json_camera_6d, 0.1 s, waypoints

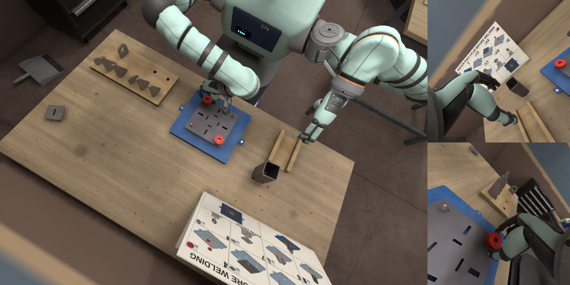R -21 -158 708, -12 30 95, -80 -60 9, 23, tips 9 16 105, 16 65 106, 6 37 59. L 246 -47 518, -12 30 95, 37 -87 32, 68, tips 13 1 104, 17 -79 105, 3 -80 105. Base. Camera 690, 12 -30 -95
{"right": {"position": [-0.021, -0.158, 0.708], "rotation": [-0.589, 0.745, -0.313, -0.799, -0.595, 0.087], "gripper": 0.023, "thumb": [0.009, 0.016, 0.105], "index": [0.016, 0.065, 0.106], "middle": [0.006, 0.037, 0.059]}, "left": {"position": [0.246, -0.047, 0.518], "rotation": [-0.920, -0.392, 0.006, 0.373, -0.870, 0.321], "gripper": 0.068, "thumb": [0.013, 0.001, 0.104], "index": [0.017, -0.079, 0.105], "middle": [0.003, -0.080, 0.105]}, "base": [0.000, 0.000, 0.000]}

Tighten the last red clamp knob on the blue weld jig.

{"right": {"position": [-0.021, -0.158, 0.708], "rotation": [-0.587, 0.746, -0.315, -0.800, -0.593, 0.089], "gripper": 0.008, "thumb": [-0.004, 0.027, 0.104], "index": [0.030, 0.055, 0.105], "middle": [0.005, 0.037, 0.058]}, "left": {"position": [0.246, -0.047, 0.518], "rotation": [-0.924, -0.383, 0.006, 0.365, -0.874, 0.320], "gripper": 0.068, "thumb": [0.013, 0.001, 0.104], "index": [0.017, -0.080, 0.105], "middle": [0.004, -0.080, 0.105]}, "base": [0.000, 0.000, 0.001]}
